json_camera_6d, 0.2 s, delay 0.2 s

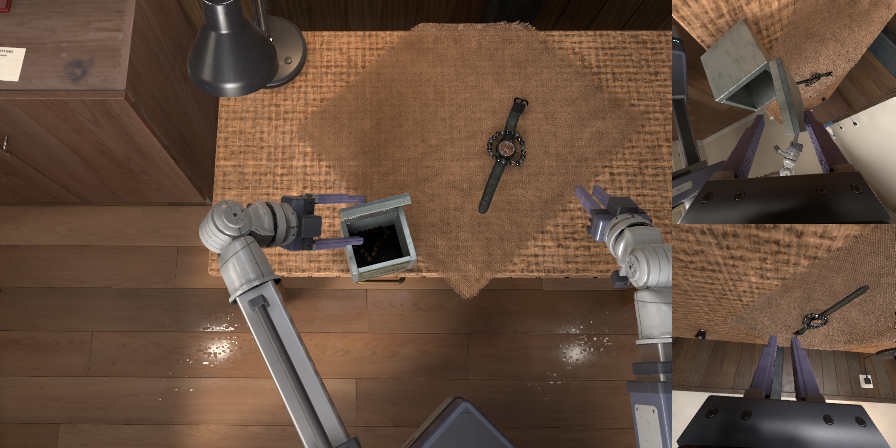R 444 -56 995, 0 -48 87, -100 1 1, 19. L 34 -7 951, 80 -5 59, 5 -99 -15, 58. Camera 1090, -1 -26 -97
{"right": {"position": [0.444, -0.056, 0.995], "rotation": [0.013, 0.875, 0.484, -1.000, 0.011, 0.007], "gripper": 0.019}, "left": {"position": [0.034, -0.007, 0.951], "rotation": [-0.592, -0.150, 0.792, 0.052, -0.988, -0.148], "gripper": 0.058}}

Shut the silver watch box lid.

{"right": {"position": [0.444, -0.056, 0.995], "rotation": [0.013, 0.875, 0.484, -1.000, 0.011, 0.007], "gripper": 0.019}, "left": {"position": [0.040, 0.020, 0.956], "rotation": [-0.585, -0.435, 0.684, 0.264, -0.900, -0.347], "gripper": 0.058}}
